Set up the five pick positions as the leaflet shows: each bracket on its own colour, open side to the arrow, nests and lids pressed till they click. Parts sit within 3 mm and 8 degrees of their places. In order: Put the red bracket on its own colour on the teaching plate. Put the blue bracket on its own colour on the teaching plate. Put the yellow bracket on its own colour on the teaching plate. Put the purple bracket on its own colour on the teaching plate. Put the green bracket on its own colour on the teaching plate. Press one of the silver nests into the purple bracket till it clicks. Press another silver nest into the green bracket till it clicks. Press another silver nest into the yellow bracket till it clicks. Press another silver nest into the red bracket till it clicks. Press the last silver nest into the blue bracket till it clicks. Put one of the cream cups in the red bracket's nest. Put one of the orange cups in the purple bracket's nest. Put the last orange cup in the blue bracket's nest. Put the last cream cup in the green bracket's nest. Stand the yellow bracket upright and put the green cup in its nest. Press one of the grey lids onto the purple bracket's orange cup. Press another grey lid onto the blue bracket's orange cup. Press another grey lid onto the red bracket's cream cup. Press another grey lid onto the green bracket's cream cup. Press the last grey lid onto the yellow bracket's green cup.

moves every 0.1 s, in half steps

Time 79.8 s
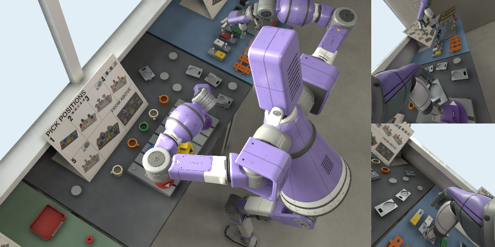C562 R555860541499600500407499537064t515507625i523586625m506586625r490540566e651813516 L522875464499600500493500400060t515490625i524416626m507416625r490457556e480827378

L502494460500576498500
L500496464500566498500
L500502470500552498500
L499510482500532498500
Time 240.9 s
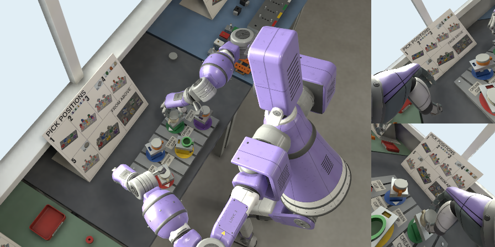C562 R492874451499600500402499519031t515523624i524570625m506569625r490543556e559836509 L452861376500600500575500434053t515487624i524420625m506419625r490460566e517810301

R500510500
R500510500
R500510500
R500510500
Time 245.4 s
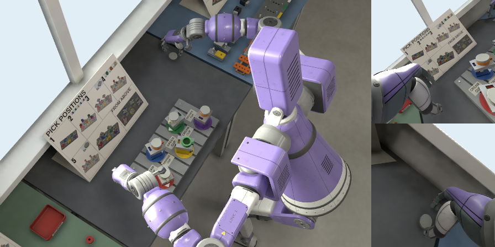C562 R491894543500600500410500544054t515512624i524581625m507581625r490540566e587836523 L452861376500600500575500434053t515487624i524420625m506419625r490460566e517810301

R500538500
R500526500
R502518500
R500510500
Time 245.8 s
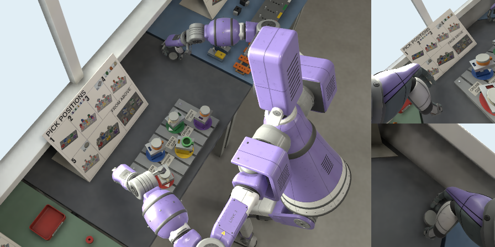C562 R491901543500600500410500544054t515512624i524581625m507581625r490540566e586838522 L452861376500600500575500434053t515487624i524420625m506419625r490460566e517810301

hold
R500502500
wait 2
Rt500503500i500497500m500497500
R500502500t500505500i500495500m500495500
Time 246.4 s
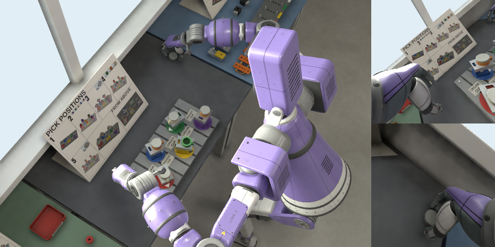C562 R491901543500600500410500544053t515513624i524580625m507581625r490540566e586839522 L452861376500600500575500434053t515487624i524420625m506419625r490460566e517810301

Rt500505500i500495500m500495500
Rt500504500i500495500m500495500
Rt500504500i500495500m500495500
Rt500504500i500495500m500495500
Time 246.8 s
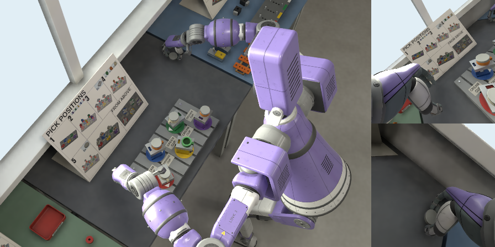C562 R491902543500600500410500544040t515518624i524574625m507574625r490540566e586839522 L452861376500600500575500434053t515487624i524420625m506419625r490460566e517810301

Rt500504500i500495500m500495500
Rt500504500i500495500m500495500
Rt500501500i500499500m500499500
Rt501513498i499495499m500495498r500500499
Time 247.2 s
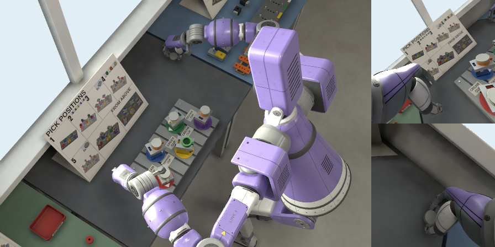C562 R491901543500600500410500544036t515520625i524570626m507570626r490540566e586839522 L452861376500600500575500434053t515487624i524420625m506419625r490460566e517810301

Rt502526493i499489497m499489496r500500497
Rt503534488i498484495m499484493
R500498500r500500497
R500488500t502533488i498482494m500482493r500500497
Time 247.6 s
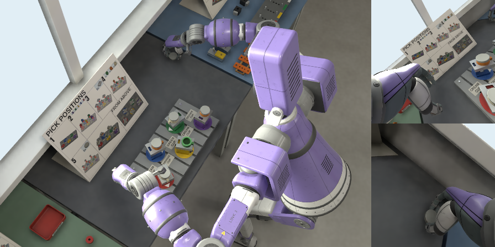C562 R491901543500600500410500544031t516523624i524569625m506570625r490540562e586839522 L452861376500600500575500434053t515487624i524420625m506419625r490460566e517810301

R500474500
R500456500r500500497
R498442500
R498424498t503533488i497483495r500501497e503460512
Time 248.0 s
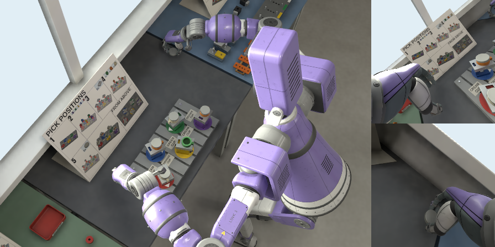C562 R491891543500600500410500544031t515523624i525569625m507570625r490540559e587836523 L452861376500600500575500434053t515487624i524420625m506419625r490460566e517810301

R501412490498498500500e507458512
R504420456498492500500
R508442416500486498500t504533488r500501499
R513464397500482498500
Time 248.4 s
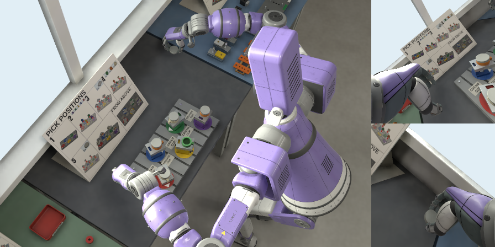C562 R492876531500600501407500538031t515523624i525569625m507570625r490542557e590829526 L452861376500600500575500434053t515487624i524420625m506419625r490460566e517810301

R514476389500480500500
R514484385500480500500r500501499
R514486381498480498500e492494500
R514488381498480498500
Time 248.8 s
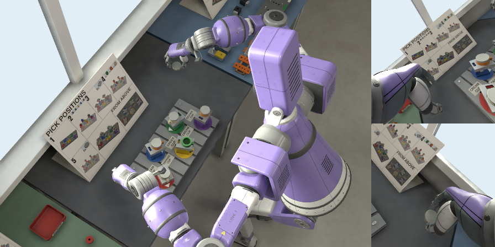C562 R495872506500600500403500524031t516523624i525569625m507569625r490543556e590828526 L452861376500600500575500434053t515487624i524420625m506419625r490460566e517810301

R514488377498478500500
R514488379498480500500
R514486381500480498500
R512488378500480498500e449500483
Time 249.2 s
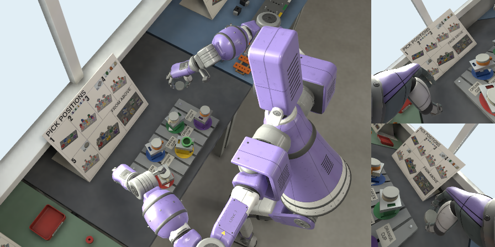C562 R498870483500600501401500511031t516523624i525569625m507569625r490543556e584829524 L452860376500600500575500434053t515487624i524420625m506419625r490460566e517810301

R510488380498480500500e445500479
R512486378498478500500e437500473
R516488381500478500500e434502467
R516490381500480500500e430502460
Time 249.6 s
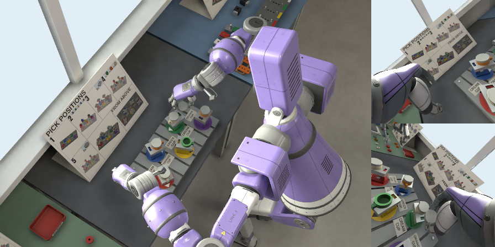C562 R501867454500600500400500493031t516523624i525569625m507569625r490543556e571829518 L452861376500600500575500434053t515487624i524420625m506419625r490460566e517810301

R514490383498480500500e428502452
R512492380498480498500e423500442
R512498386500480498500
R509514408500484500500
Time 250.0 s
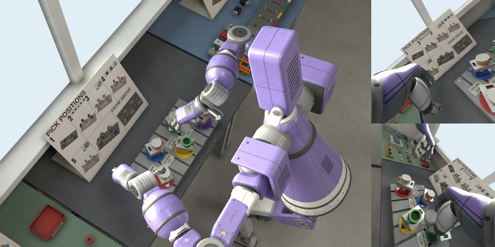C562 R504866429500600500402500479031t516523624i525569625m507569625r490543556e555830507 L452861376500600500575500434053t515487624i524420625m506419625r490460566e517810301

R507528436498490500500
R504530468498494500500
R501522490
R502516498
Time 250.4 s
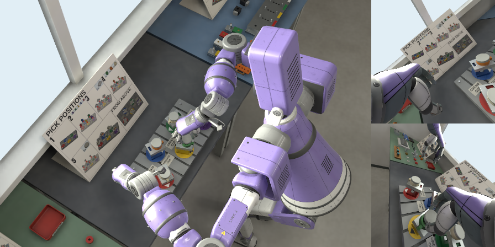C562 R504872423500600500403500476031t516523624i525569625m507569625r490543556e551834501 L452861376500600500575500434053t515487624i524420625m506419625r490460566e517810301

R502508500
hold
hold
hold
R500504500502500500500
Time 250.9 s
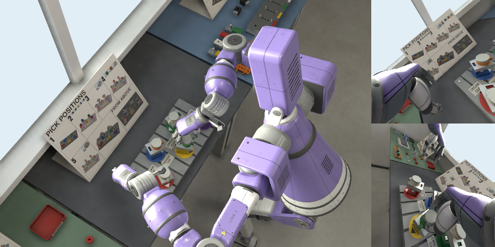C562 R505872423500600500403500476031t516523624i525569625m507569625r490543556e551835501 L452861376500600500575500434053t515487624i524420625m506419625r490460566e517810301

R500510502504500502500
R500510502
R500510500
R500510500
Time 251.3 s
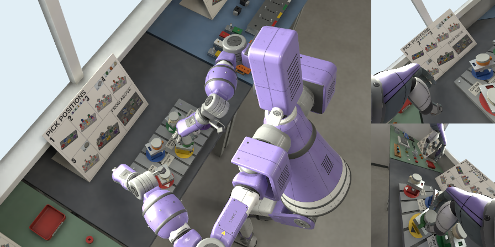C562 R505875424499600501403500475031t516523624i525569625m507569625r490543556e551836501 L452861376500600500575500434053t515487624i524420625m506419625r490460566e517810301

R500510500
R500508500
R500508500
R500510500
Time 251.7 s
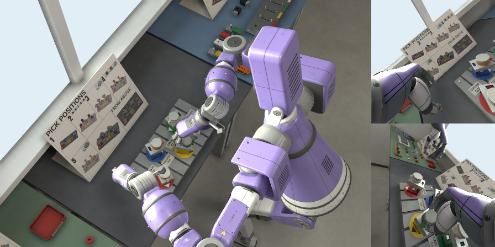C562 R504876423499600501403499475031t516523624i525569625m507569625r490543556e552837501 L452860376500600500575500434053t515487624i524420625m506419625r490460566e517810301

R500512502
hold
Rt504534488i497482495m499484494
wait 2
R500504500t502518496i498491498m500491498
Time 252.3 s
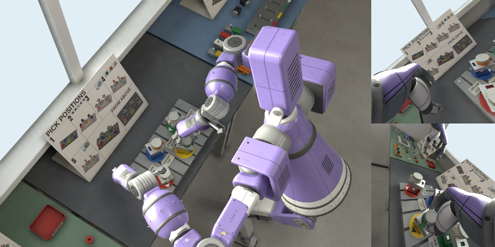C562 R504876423499600501403499475031t516523624i524569625m506569625r490543556e552837501 L453860376500600500575500434053t515487624i524420625m506419625r490460566e517810301

R500500500t500499500i500499500m501500500
Ri500501500m500501500
R500500500t500499500i500502500m500501500
Rt500499500i500502500m500502500
R500498500t500498500i500502500m500502500
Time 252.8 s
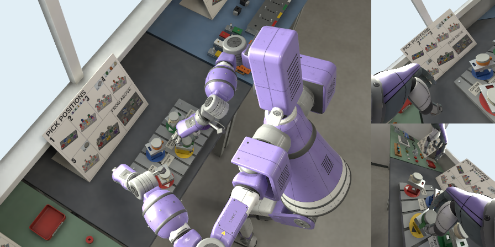C562 R504876423499600501403500475037t516520624i525572625m507572625r490543556e552837501 L452861376500600500575500434053t515487624i524420625m506419625r490460566e517810301

R500496500t500492500i500508500m500509500r500499504
R500492500t500488500i499513500m500513500r500499505
R500484502t500489500i499513500m500512500r500499505e496484502
R500476506500502500500r500499505e496478504
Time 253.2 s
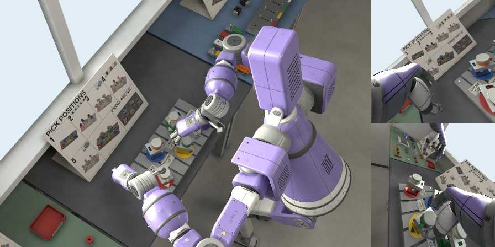C562 R504873424499600501403500476062t515508624i524585626m507585625r490542561e551835501 L452861376500600500575500434053t515487624i524420625m506419625r490460566e517810301

R507468520500504500500m500503500r500499505
R518464541500506500500r500499504
R530464572500510500500
R539468594500514498500
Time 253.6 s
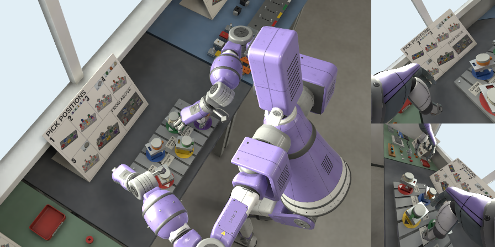C562 R509866435499600501402499482065t515507624i524587626m507587625r490541566e557831508 L452861376500600500575500434053t515487624i524420625m506419625r490460566e517810301

R543474604500516498500e590476575
R545478606500516500500
R544480608500516500500
R546482609500516498500
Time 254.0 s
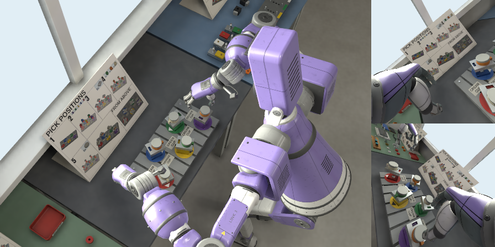C562 R518862455499600501400499492065t515507624i524587626m507587625r490541566e579827523 L452861376500600500575500434053t515487624i524420625m506419625r490460566e517810301

R547480607500516498500
R545478602500514498500e623470526
R538480586500512500500e609470516
R528484570500510500500
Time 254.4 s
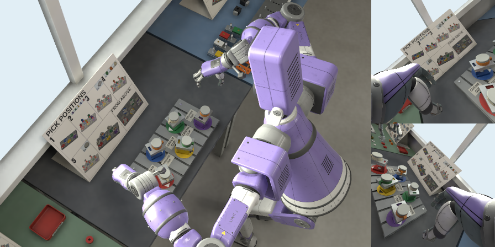C562 R528857478499600501400499503065t515507624i524587626m507587625r490541566e605821529 L452860376500600500575500434053t515487624i524420625m506419625r490460566e517810301

R521490551500508498500
R514494533500506498500
R507496518
R504498508
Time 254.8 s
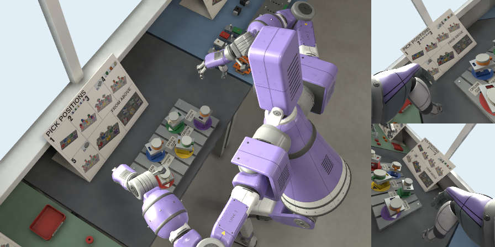C562 R531855485500600501400500507065t515507624i524587626m507587625r490541566e614819529 L452861376500600500575500434053t515487624i524420625m506419625r490460566e517810301

hold
hold
R500500500
hold
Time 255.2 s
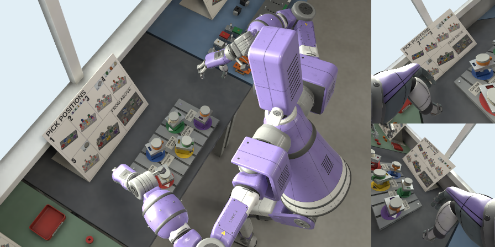C562 R531855485500600501400500507065t515507624i524587626m507587625r490541566e614819529 L452861376500600500575500434053t515487624i524420625m506419625r490460566e517810301

hold
hold
hold
hold
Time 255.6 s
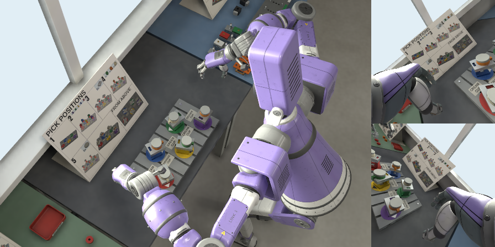C562 R531855485500600501400500507065t515507624i524587626m507587625r490541566e615819529 L452861376500600500575500434053t515487624i524420625m506419625r490460566e517810301

done
